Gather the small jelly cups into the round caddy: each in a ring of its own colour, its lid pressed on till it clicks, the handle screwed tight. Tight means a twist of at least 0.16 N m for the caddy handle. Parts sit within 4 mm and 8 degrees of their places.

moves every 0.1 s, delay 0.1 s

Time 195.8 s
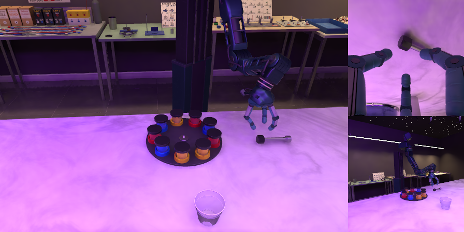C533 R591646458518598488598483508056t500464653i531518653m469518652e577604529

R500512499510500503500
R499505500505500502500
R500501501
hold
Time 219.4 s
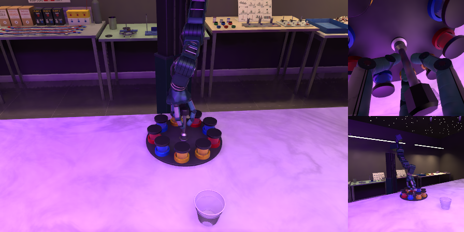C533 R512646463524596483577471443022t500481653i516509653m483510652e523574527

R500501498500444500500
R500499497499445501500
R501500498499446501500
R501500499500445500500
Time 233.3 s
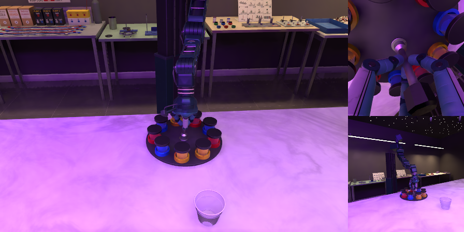C533 R512647462499596530498470596011t500486653i512507652m488507653e523572526

R501499500500487500500t500498500i501501500m499501500
R502500501500470500500t500498499i502501499m499501499
R502500502500453500500t500496499i503502499m497502499
R502500502501446500500t500497500i502501500
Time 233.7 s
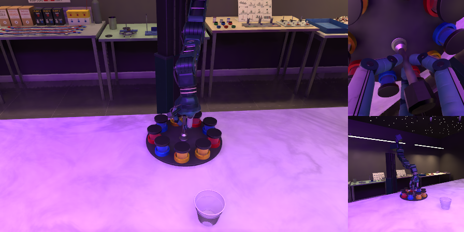C533 R512646462489596527467471590015t500484652i514508652m486508652e524573526

R502500502501445500500
R502500502500445499500i501501501
R501501503500444499500
R500500503500445500500
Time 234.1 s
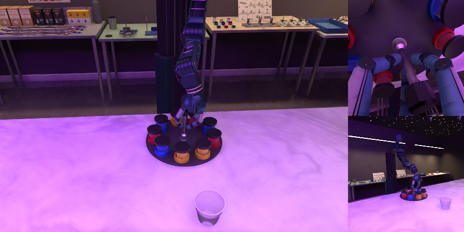C533 R513646462473596511412470536021t500481652i516509652m484509652e524574526

R500500503501445500500
R499500502501445500500
R499499501500445500500
R499500502500445500500
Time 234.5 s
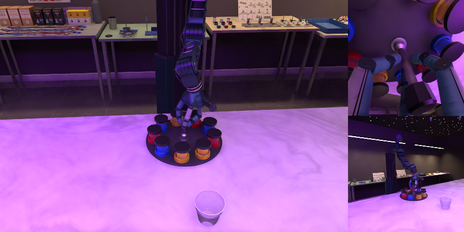C533 R512646463474595485418470451021t500481652i516509652m484509652e524575527

R499500502501445500500
R498499502501445500500
R498499501501444500500
R499500500500445500500
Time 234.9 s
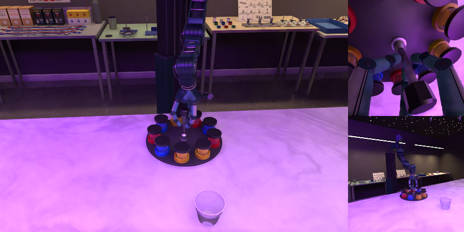C533 R512646463494596471481471406021t500481652i516509652m484509652e523575527

R499500499500445500500
R499500499500445501500
R499499499500444501500
R499500499500444500500
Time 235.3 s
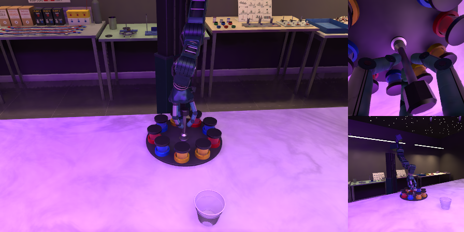C533 R512646463517596476556471423021t500481652i516509652m484509652e523574527

R499500499500445500500
R499500499500445501500
R500500498500445501500
R501500498500445501500
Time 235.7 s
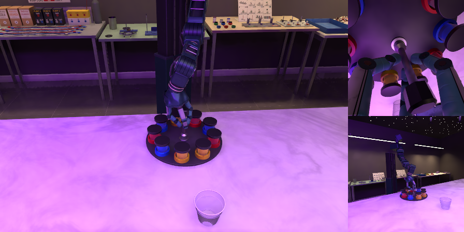C533 R512646463529596497595471489021t500481652i516509652m484509652e523573526

R501500498500445500500
R501500498500444500500
R501500498500445500500
R501500498499445500500
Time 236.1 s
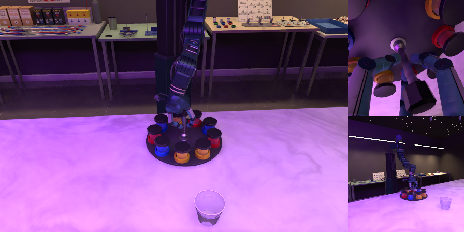C533 R512646462522595520572470562021t500481652i516509652m484509652e523572525

R501500498499449500500
R500500499499468500500
R500499500500488500500
R500500500
